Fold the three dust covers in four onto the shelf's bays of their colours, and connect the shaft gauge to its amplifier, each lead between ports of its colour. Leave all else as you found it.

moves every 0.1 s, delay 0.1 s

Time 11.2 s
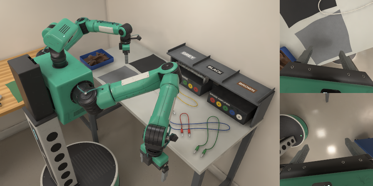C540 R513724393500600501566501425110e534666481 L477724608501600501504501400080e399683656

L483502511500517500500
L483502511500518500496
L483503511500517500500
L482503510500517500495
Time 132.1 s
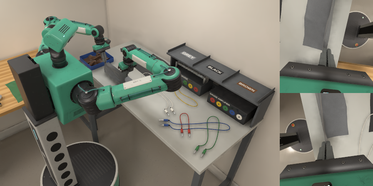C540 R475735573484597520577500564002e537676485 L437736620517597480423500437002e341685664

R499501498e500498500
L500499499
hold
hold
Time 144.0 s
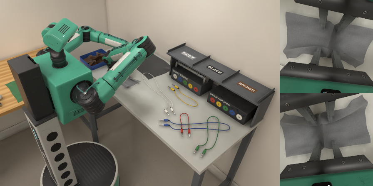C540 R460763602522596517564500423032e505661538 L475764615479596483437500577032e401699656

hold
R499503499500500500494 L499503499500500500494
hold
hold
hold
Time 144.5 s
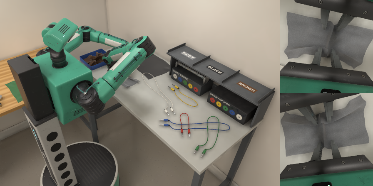C540 R460763602522596517564499423026e505661538 L475764615479596483437500577026e400699657

R499503499500500501493 L500502499500500500493
hold
hold
hold
R499503499500500501494 L499502499500500500494
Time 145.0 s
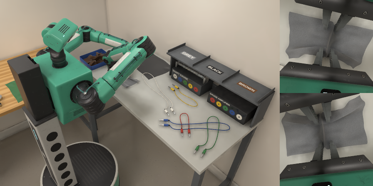C540 R460763602522596517563499423020e505661538 L475764615479596483437500577020e401699656

hold
hold
hold
R500503499500500500493 L500502499500500500493
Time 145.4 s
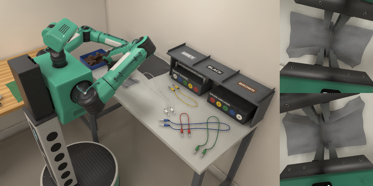C540 R460763602521596517563500423014e506661538 L475764615479596483437500577014e401699656

R500503499500500500493 L500502499500500500493
L500502499500500500495
hold
hold
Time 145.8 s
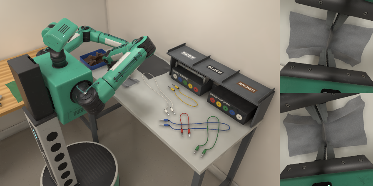C540 R460763603521596517563500423006e506661538 L475764615479596483437500577004e401699656

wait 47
R500500499 L500500499
R500496499 L500496500
R499490499500499500495 L500490500
R499484498 L499484499
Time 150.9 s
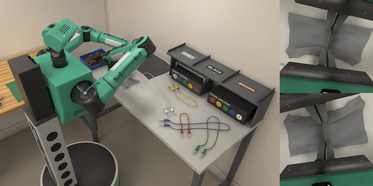C540 R460762603521596517563500423004e506661537 L475763615479596483437500577004e401699656

R499481497 L499481498
R499480498 L500480499
R500478499 L501478499
R501475499e500487491 L502475499e503486498
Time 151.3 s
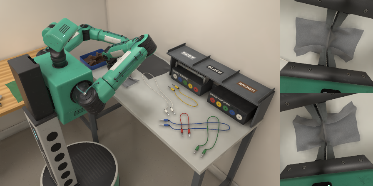C540 R460754602521596517564500423004e506658535 L475755615479596483437500577004e400696657

R502472498e500485489 L502472498
R502470498 L502470499
R502469498 L502470499
R503469498 L503470499
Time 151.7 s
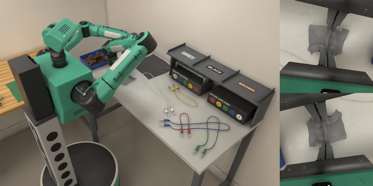C540 R461743602522596517564500423002e506651530 L476743615479596483437500577004e400690656

R503469499 L503469498
R503470498e501489488 L503469498e504484496
R504472497500498500500e502490487 L503473498500497500500
R506476495500495500500e506493486 L504476498500495500500
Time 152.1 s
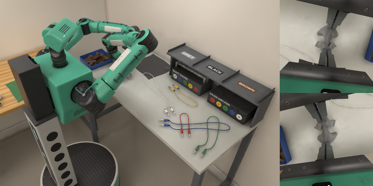C540 R462730602522596517564499423002e507646525 L478731615479596482436500577004e401684655

R509482493499491499500 L506482497499491499500
R512487491499488499500 L507487496499488499500
R514490490499486498500 L506490496498486498500
R514490490499486498500 L506489496498486498500
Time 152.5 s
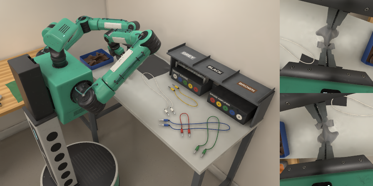C540 R467723599520596519574498433002e510644519 L480724614483596478426502567004e402680654

R513490490499485498500 L506489496499486498500
R514490490499485498500 L506489496499485498500
R515490490499485498500 L506490495499485498500
R515490491499486498500e509502483 L506490495499485498500e497494500
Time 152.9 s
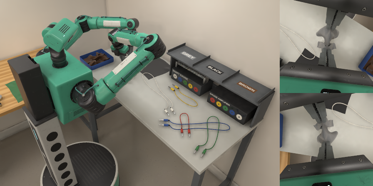C540 R473719595518596522587494451002e516645511 L483720612492596473413506549004e400679655

R514490491499486497500 L506490495499485498500e496493500
R514489491499486497500 L505490495499486497500
R514490491499485498500 L505490495499486497500
R515490492499485498500 L506489495499485498500
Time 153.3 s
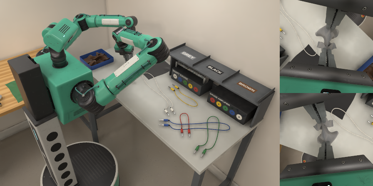C540 R478715592517596523594491468002e519646503 L486716611500596471406509532003e398677655

R516490492500486497500 L506490494500485498500
R515490492500486497500 L505490493500485498500
R514490492500485497500 L504490493500486497500
R514490493500485498500 L505489494500486497500e497492499
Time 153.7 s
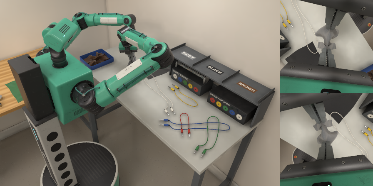C540 R486711589515595526599487491002e524649495 L488712608510595472401513509003e397674655

R515490493500486498500 L506489494500485497500e497489498
R515490493501486497500 L505490493500485498500e499489497
R515490494501485497500 L505490493500485498500
R515490494501485497500e506506485 L505490493500485498500
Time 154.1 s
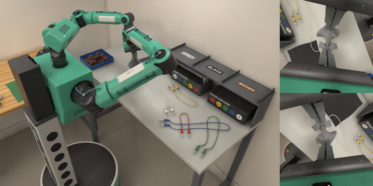C540 R492707587513595530598483513002e527652488 L491707606520595475402517487003e395670654

R515490494500486498500 L505490492501486497500
R514489494501486498500 L505490492501486497500
R514490494501485498500 L505490492501485498500
R515490495501485497500 L505490492501485498500
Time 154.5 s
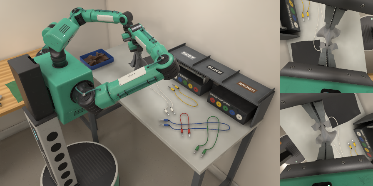C540 R498703585509594533592480533002e530654481 L494704603528594481408521467003e395665653

R515490495501486497500 L505490491501485498500
R514490496502486498500 L505489492501486498500
R513490496502486498500 L505489492501486498500e504484490
R512491496501487498500e502505492 L505491492501487498500
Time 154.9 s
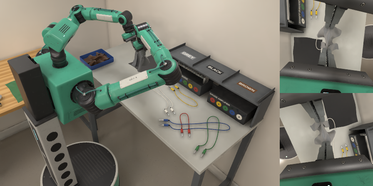C540 R505699583504593536582477551002e532658476 L496699600534593488417524449003e396660650

R509493496501491498500 L503493494501490498500
R505495498501494499500 L501495496501493499500
R502497499500497499500
hold
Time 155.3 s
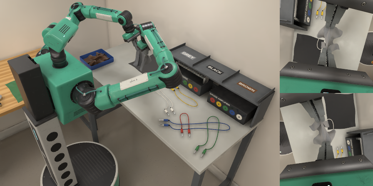C540 R508696582501593537575474561002e533660472 L498697597537593494425526439003e397655647

hold
R498499500500500500500
hold
hold
hold
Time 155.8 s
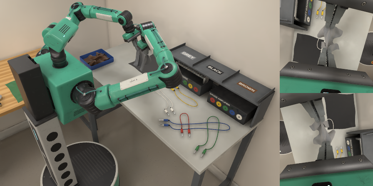C540 R509696582501593537575474561002e533660473 L498697597537593494425526439003e397654646

hold
R499497499 L499497500
R499492499e500493501 L499491500e501493500
R499484499e500485501 L498483500e501485500
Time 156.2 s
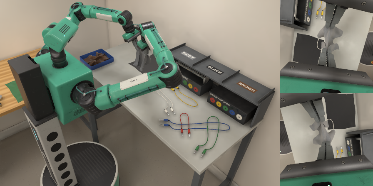C540 R509696582501593537575474561002e533660473 L498697597537593494425526439003e397654646

R499476499e500479502 L498476500e501480500
R499472499e500479502 L498473500e502479500
R499474500e500478502 L498474500e502479500
R499476500e500478502 L498476500e501479500
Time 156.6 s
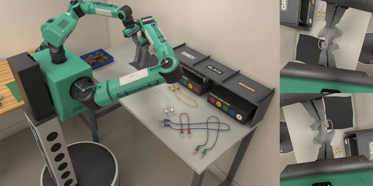C540 R509687582501593537575474561002e532652472 L498688597537593494425526439003e397646646

R499477499e500479502 L498478500e501480500
R499478499e501481502 L499478500e502480500
R499478499e501480502 L499478500e502480500
R499479499e500479501 L498479500e501480500
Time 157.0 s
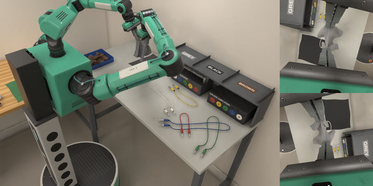C540 R509678582501593537575474561002e532643473 L498678597537593494425526439003e397637646

R499483499e501481501 L498483500e501482501
Re501489501 L498491500e502489501
R499498500
hold
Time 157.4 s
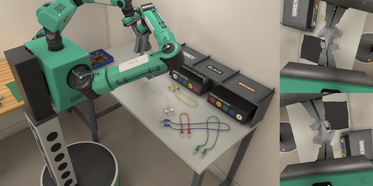C540 R509671582502593537575474561002e533635472 L498672597537593494425526439003e397629646

hold
hold
hold
B502499500
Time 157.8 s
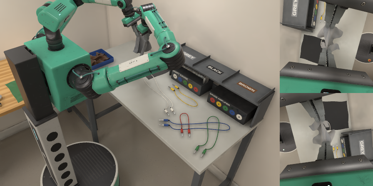C540 R509672582501593537575474561002e533635472 L498672597537593494425526439003e397629646

B510497498
B523494496
B535491495
B541489494
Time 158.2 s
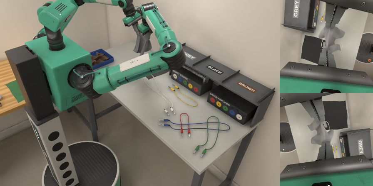C540 R512671583502593537575474561002e537635474 L501671598537593494425527439003e402629648

B542489493
B538490494
B530492495
R494496497 B517496497
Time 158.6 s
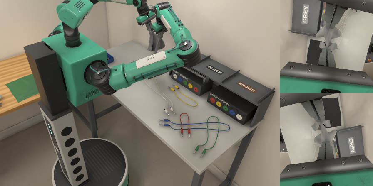C540 R532672589502593537576475560002e552635479 L522673605536593493424525440003e421629656

hold
hold
hold
hold
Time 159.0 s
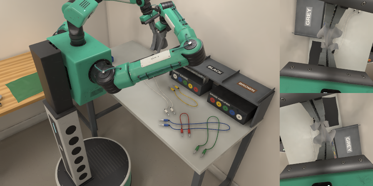C540 R534671590503593537576474559002e555635480 L524672605537593493424526441003e425629658

hold
hold
hold
hold
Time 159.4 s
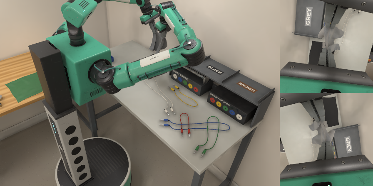C540 R535672590502593537577475559002e555635480 L525672606536593493424526441003e425629658

hold
hold
hold
hold
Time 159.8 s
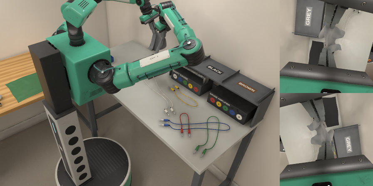C540 R535671590503593537576474559002e555635480 L525672606537593493424526441003e425629658

L499499499
R503499500501500499500 L503499500501500499500
R509499500502500498500 L509499500502500498500
R518499500503500496500 L517499501503499496500
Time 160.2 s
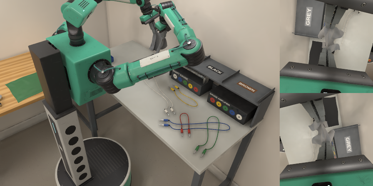C540 R535671590503593537576474559002e555635480 L525672606537593494424526441003e426629657

R526499501504499494500 L525499502504499494500
R530500501505499493500 L529499502505499493500
R532500502505499493500 L531499502505499493500e518499488
R532499501505500493500 L531499501505499493500e518498487
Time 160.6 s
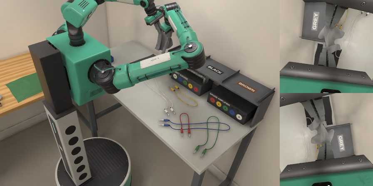C540 R545672591509590543574465558002e557638477 L535672607543590499426535442003e431629654

R532498502505500493500 L530498502505499493500
R531498502506499492500 L530498503506499493500
R531499502506499493500e501506493 L531499503506499492500
R532500502505500493500 L531500504505499493500
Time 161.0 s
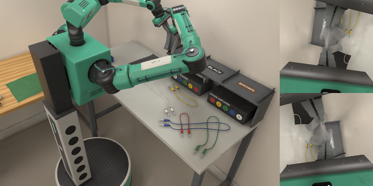C540 R559671592517585550569454556002e558642473 L549672607551586506431546444003e439629649

R531500504505500493500 L530501505505499493500
R530502506504500494500 L530502508505499493500e518505487
R530504507504500494500 L529503509504499494500
R530504508504501494500 L529503509504500495500
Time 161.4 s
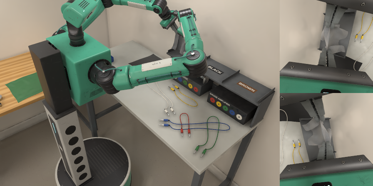C540 R573672594523580556564445553002e558644471 L563673609559580513436556447003e446631643

R529505508504501495500 L528504510504500495500
R528505508504500495500 L527504510504500494500
R525504507504500495500e502505506 L525504509504500495500
R519502505503501496500 L519503507503499496500
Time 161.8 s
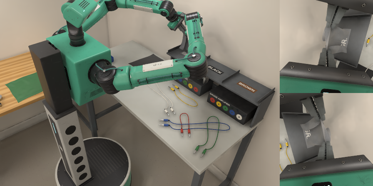C540 R586674598528575560560437550002e560648473 L575675613564575517440563451003e453635639

R512500503502501497500 L511501505502499497500
R504500502 L504499503
R500499501
hold
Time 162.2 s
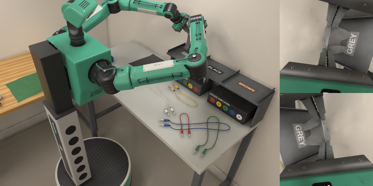C540 R592676600532572562558433547002e560649474 L582676615567572519443567452003e457637636

L497499501
hold
hold
hold
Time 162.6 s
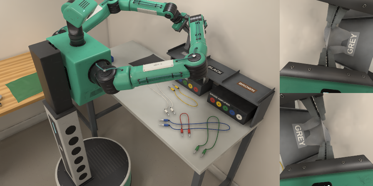C540 R592676600532572562558433547002e560649474 L582676615567571519443567452003e457637636

hold
R500499501501500499500 L500499503501500499500
R503500504502500497500 L502500505502500497500e502500498
R507501507503500495500 L506501508504500495500
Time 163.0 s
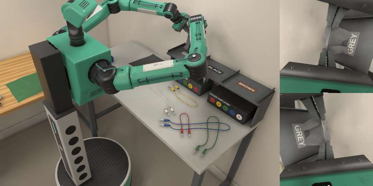C540 R592676600532571563557433547002e560649474 L582676615568571519443567453003e457637636

R509502508505500493500 L509501510506500493500
R510503509506501493500 L509503511506499493500
R509505508505501493500 L508505509505499494500
R504508504504500495500 L503509506504500495500
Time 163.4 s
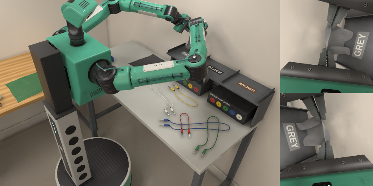C540 R597677604537564567552426542002e560651475 L586677618573564524449575458003e457638635

R499512501502500497500 L499512503
R495514497 L494514499
R492515495 L491514497
R489514492 L489515494
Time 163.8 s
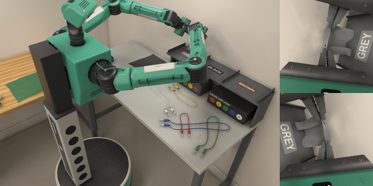C540 R598682605540560569548422540002e561655474 L587682619576560526452578460003e458640636

R488514491499500501500 L488514493499499501500e499502502
R488514491 L487514493
R488514491499500502500 L487514493499500501500
R487514491499500502500 L487514493499500502500
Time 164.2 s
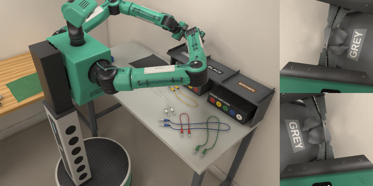C540 R594688601540561569549422540002e561657470 L584688616575561526452578460003e457640638

R487513491498501502500e499500494 L486513493
R486512490498501502500 L485513492498499502500
R486511490498500502500 L485512491498500502500
R485512490498500502500 L485511491498500503500
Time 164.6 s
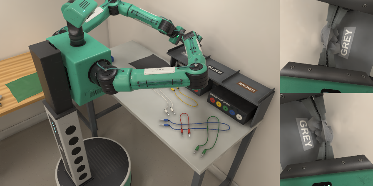C540 R589694598538563568551424541002e561658467 L579695613574563525450576458003e456642640

R486512489498500503500 L485512491498500503500e500501501
R486512489497500503500 L486511491498500502500
R485512489497500502500 L485511490498499502500
R485510490498500502500 L484511490498499503500
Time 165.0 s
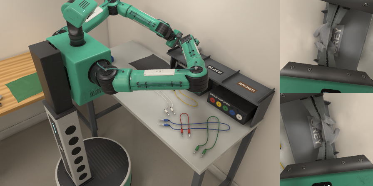C540 R584700593536566566553428544002e560659463 L574700608572566522447573456003e455642641

R485509489498500503500 L484509491498500503500
R485508489497500503500 L485507490498500503500
R485507489497500503500 L485506491498500503500
R488504491 L488505493
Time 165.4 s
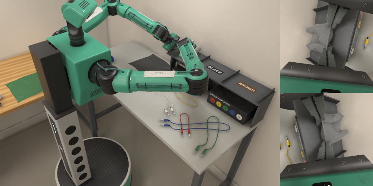C540 R579704589533569564556431546002e560661460 L568704604569569520444569454003e454643642

R491502494499501502500 L491503495499500501500
R495501497499501501500
hold
hold
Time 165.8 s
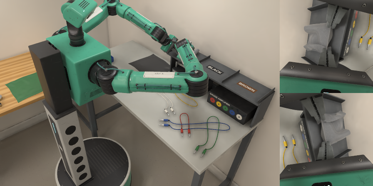C540 R576706587532571562558433547002e560661459 L565706601568571519443567453003e454643642

hold
R496499498 L496499499
R495499497500500500522 L495499498500500501521
R496498497
R497497499 L498497499
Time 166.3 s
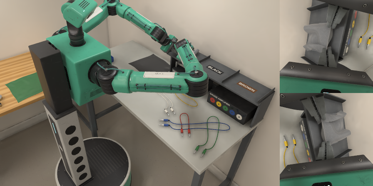C540 R575706586532571562558433547004e560661458 L565706601567571519442567453014e454643642

hold
hold
L498499500
hold
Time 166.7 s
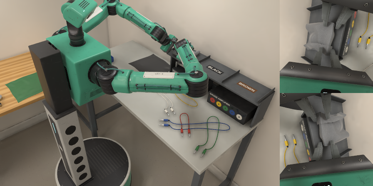C540 R575705586532571562558433547024e560661458 L564706601567572519442567453024e454643642

L498499500
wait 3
R498499501 L498499501
R497498501 L497499501
R497498501
hold
hold
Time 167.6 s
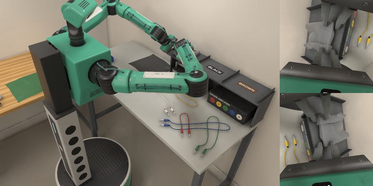C540 R574705586532571562558433547024e560661458 L564706601567572519442567453024e454643643

hold
R498499499 L497498499e501498498
R496498498 L495497498
R493496495 L492496496
R491494493 L490495495
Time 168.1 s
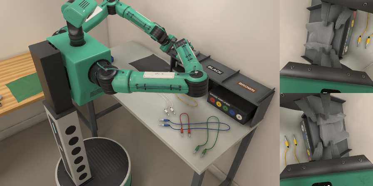C540 R574705586532571562558433547024e559661458 L563706601567572519442567453024e453641642

R490492492499500500500 L488493495
R491490491498500501503e498493496 L487491496499499501503
R490487490497501503500e497489496 L485487497498499503500
R491484489496501504504e497489497 L483483499498499505503
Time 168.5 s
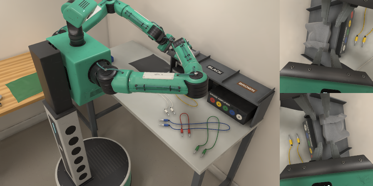C540 R571702582531572561558434548026e559660455 L559703598567572519442566452027e451639643

R491480489494501504500e498489500 L481481501497499507500
R493478490493501505505 L481479504496499508505
R496479492491502506500 L481479510496498511500
R500479495489502507507 L482479516496498513507
